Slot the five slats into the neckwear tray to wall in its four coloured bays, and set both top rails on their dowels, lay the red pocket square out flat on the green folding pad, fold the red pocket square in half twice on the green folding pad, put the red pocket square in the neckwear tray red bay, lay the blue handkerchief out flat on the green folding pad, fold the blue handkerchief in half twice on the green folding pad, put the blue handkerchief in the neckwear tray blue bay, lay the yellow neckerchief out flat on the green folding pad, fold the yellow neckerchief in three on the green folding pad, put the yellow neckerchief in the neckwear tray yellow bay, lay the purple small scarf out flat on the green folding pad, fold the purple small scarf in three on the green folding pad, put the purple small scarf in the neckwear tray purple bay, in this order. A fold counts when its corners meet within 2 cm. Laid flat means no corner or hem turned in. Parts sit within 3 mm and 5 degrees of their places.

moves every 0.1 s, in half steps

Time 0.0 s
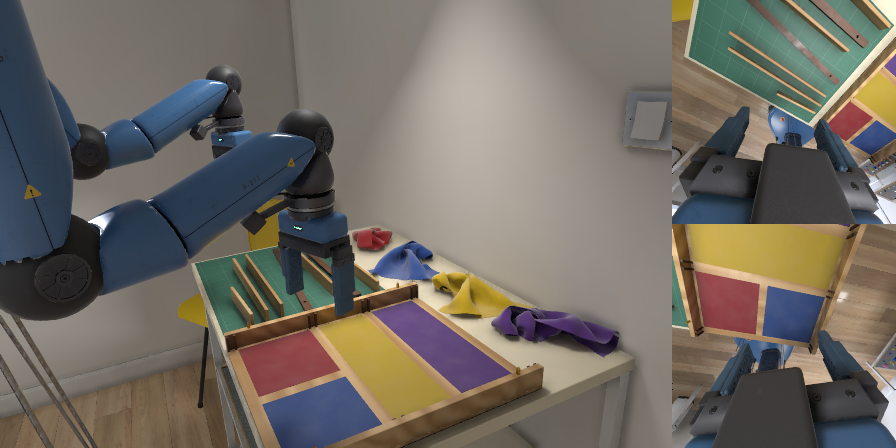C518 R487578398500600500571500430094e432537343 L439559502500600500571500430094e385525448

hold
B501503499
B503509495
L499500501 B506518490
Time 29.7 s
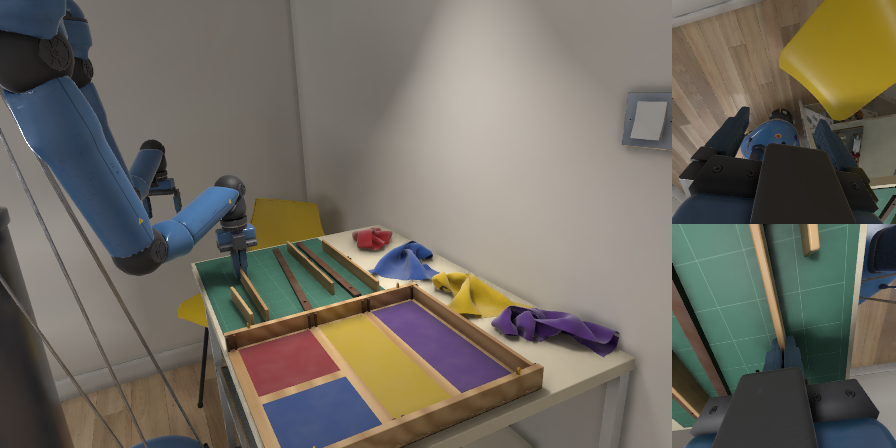C518 R428622524500600499409500460007e401573450 L340609633499600501600501502094e344571556

R500490500
R500478500
R500466500
R500460497
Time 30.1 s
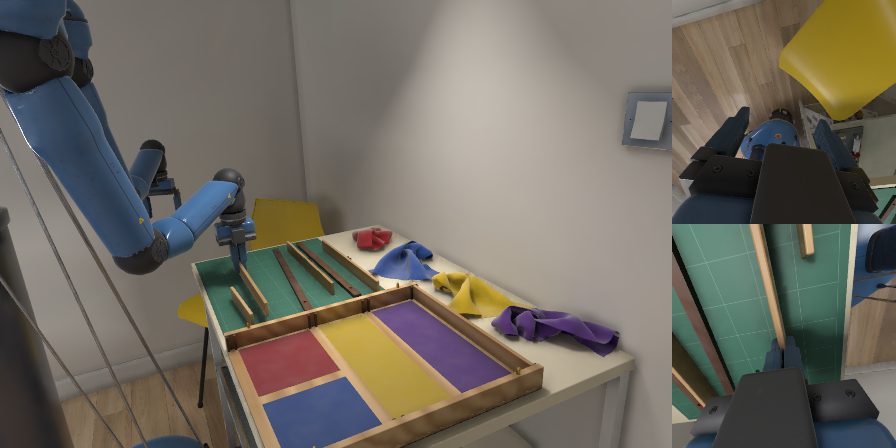C518 R428618524500600499409500460007e401573451 L341609633499600501600501502094e344571556

R503456497
R508456494
R520464483
R535474470
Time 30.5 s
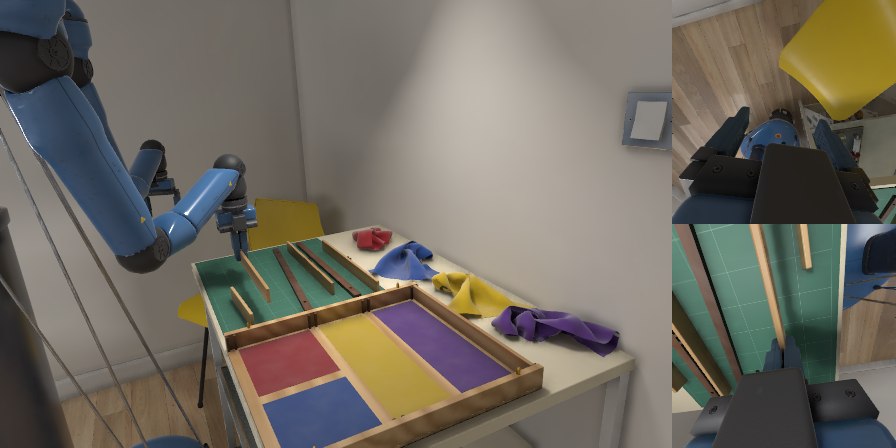C518 R432608521500600499409500460007e402572451 L340609633499600501600501502094e344571556

R550486457
R561496448
R564500445
R565498446
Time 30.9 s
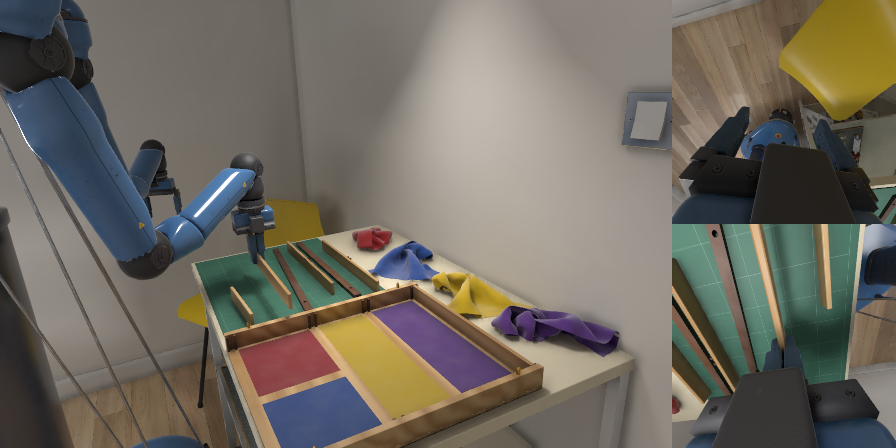C518 R445607510499600500409499460007e405573446 L341609633499600501600501502094e344571556

R565500446
R567500447
R567498447
R565496446
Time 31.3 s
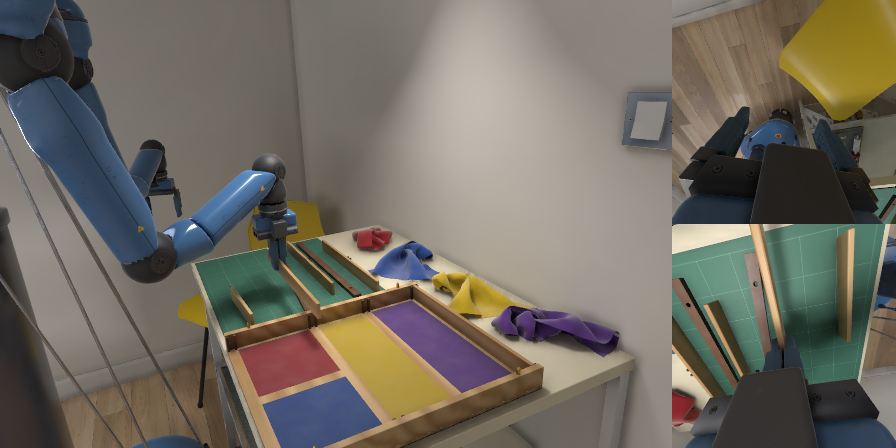C518 R458607500499600499409499460007e409574443 L340609633499600501600501502094e344571556

R564498445
R565498443
R565498443
R565498446
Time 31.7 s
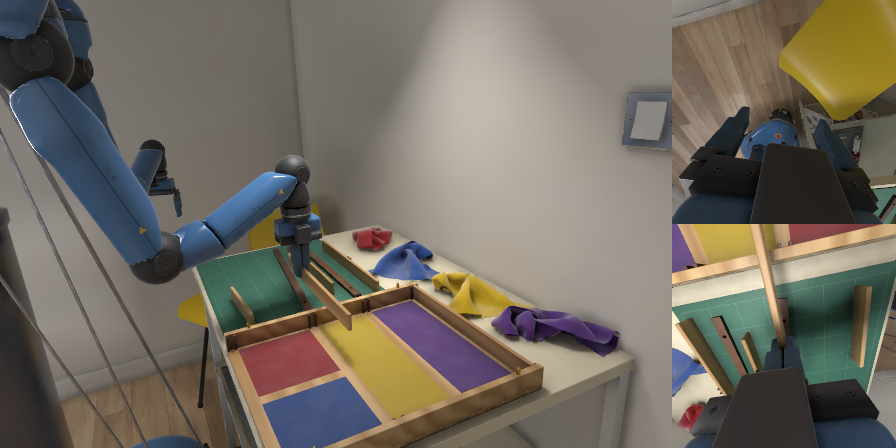C518 R474607486499600500409499460007e413573440 L340609633499600501600501502094e344571556

R565500446
R565498446
R564498445
R565496446
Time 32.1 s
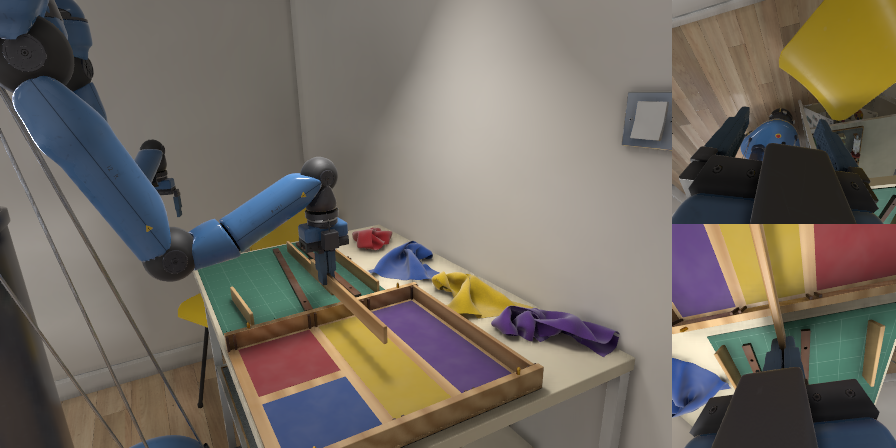C518 R489607473499600499409499460007e420571438 L341609633499600501600501502094e344571556

R565498446
R565498446
R565498446
R565498446
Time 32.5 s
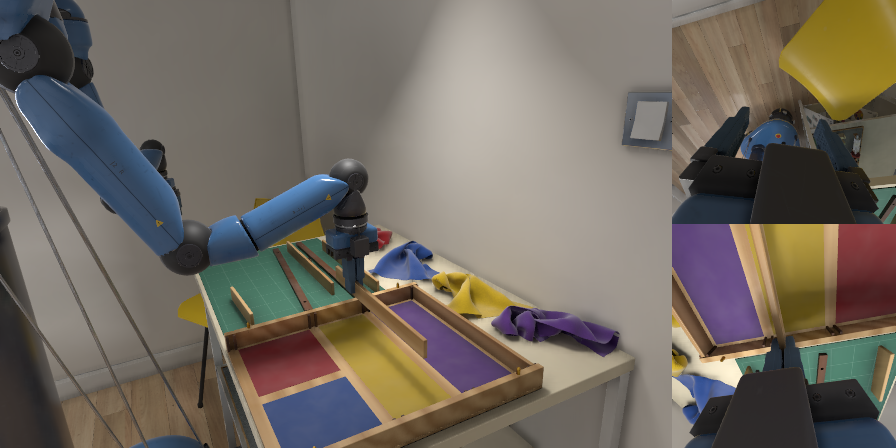C518 R503606461499600499409499460007e429568436 L341609633499600501600501502094e344571556

R564500447
R557502452
R543506461
R530510473
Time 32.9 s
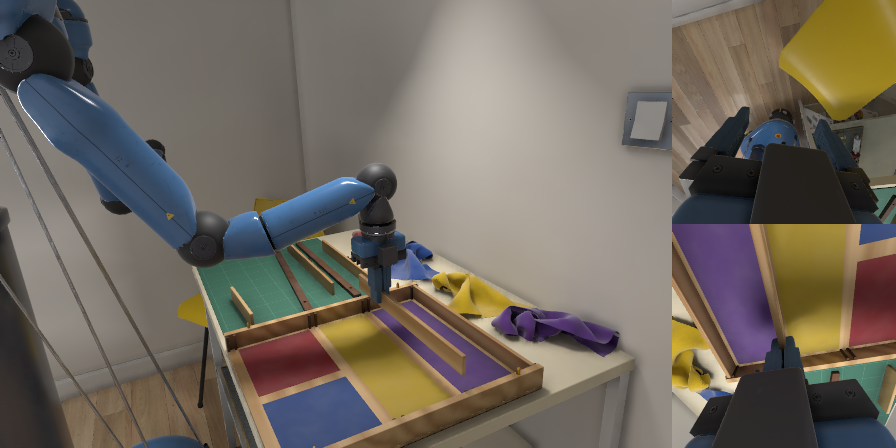C518 R515608452499600499409499460007e438564433 L341609633499600501600501502094e344571556

R516514488
R504514496
R500512500
R500508500
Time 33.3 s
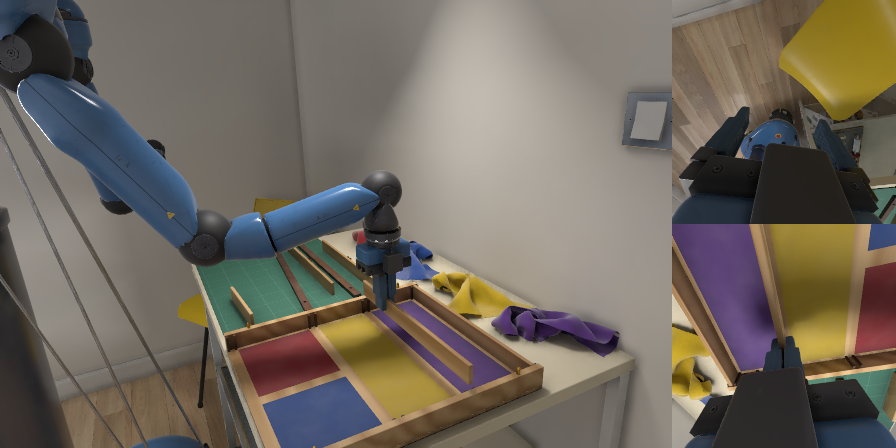C518 R516611451500600499409499460007e439563433 L340609633499600501600501502094e344571556

R500504500
hold
hold
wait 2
R500502500
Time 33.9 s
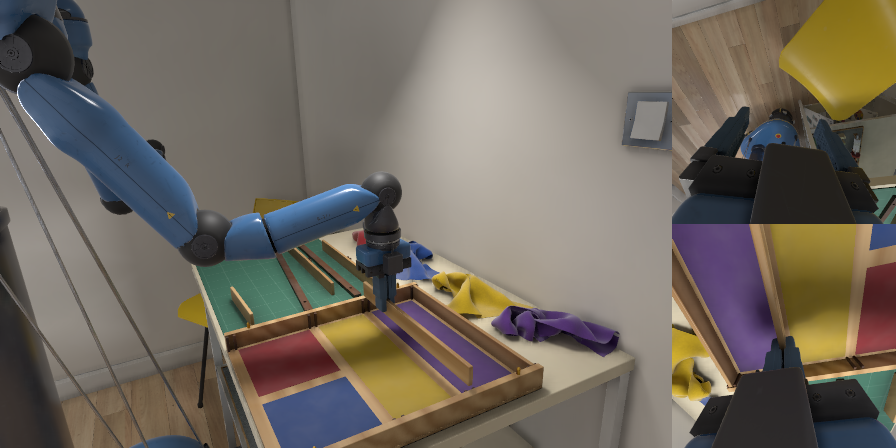C518 R516611451500600499409500460007e439563433 L341609633499600501600501502094e344571556

R500504500
R499504501
R499506501
R500508500
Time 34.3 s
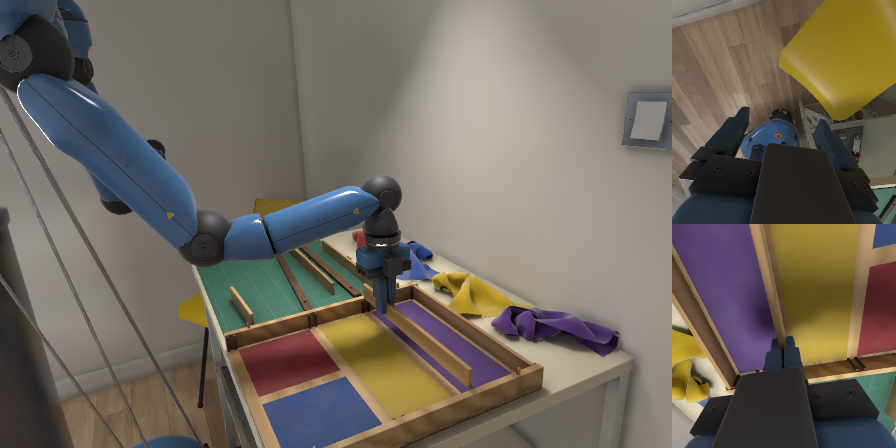C518 R516613451500600499409499460007e439563433 L341609633499600501600501502094e344571556

R500510500
R500510500
R499510499
R499510499
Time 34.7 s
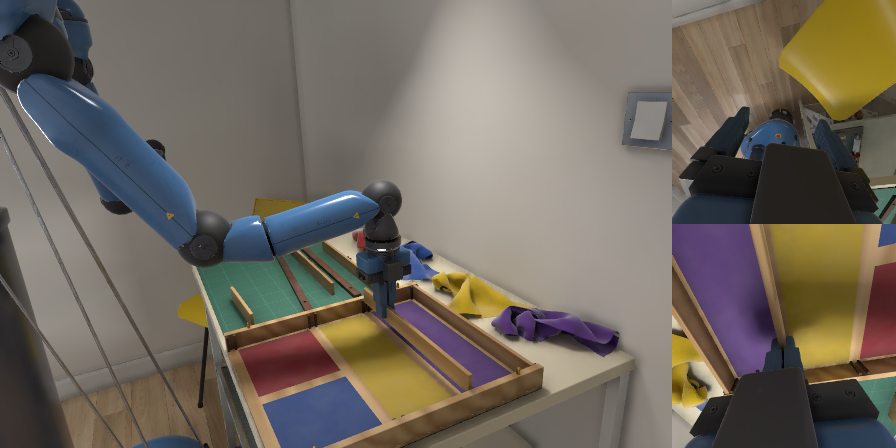C518 R516615451500600499409500460007e438563433 L341609633499600501600501502094e344571556

R500510500
R500510500
R500508500
R499510499
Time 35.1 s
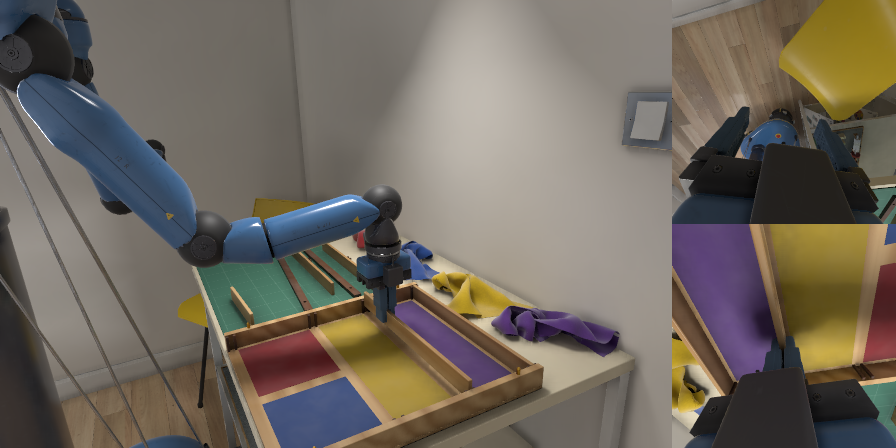C518 R516617451500600499409500460007e438563433 L341609633499600501600501502094e344571556

R499510499
R500510500
R500510500
R500510500
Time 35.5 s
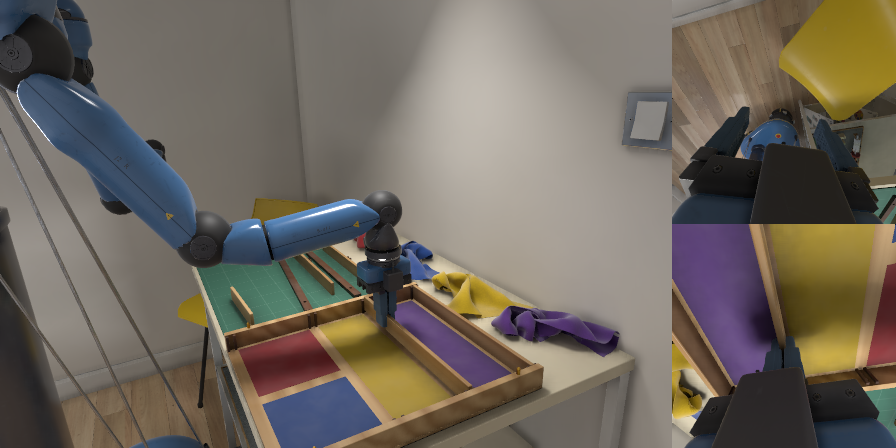C518 R516620451500600499409500460007e438564433 L341609633499600501600501502094e344571556

R499510499
R499508499
R500506500
R500506500
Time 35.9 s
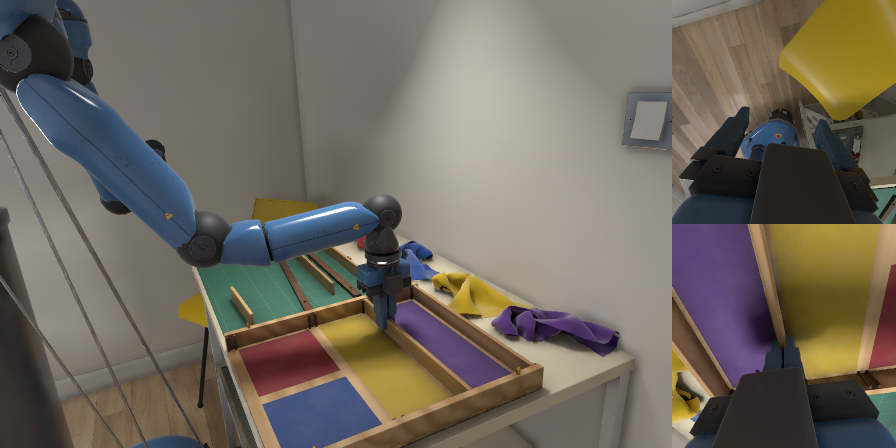C518 R516621451500600499409500460007e438564433 L340609633499600501600501502094e344571556

hold
R500500500
hold
hold
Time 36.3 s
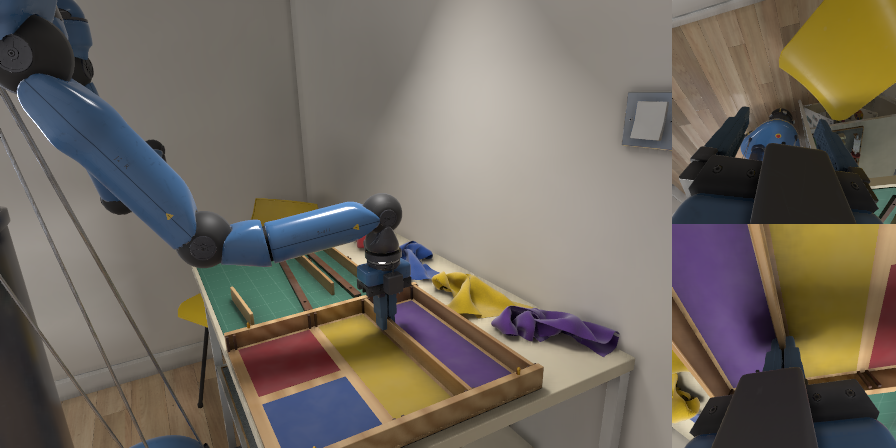C518 R516621451500600499409499460007e438564433 L341609633499600501600501502094e344571556

hold
hold
hold
R500500500500500500517
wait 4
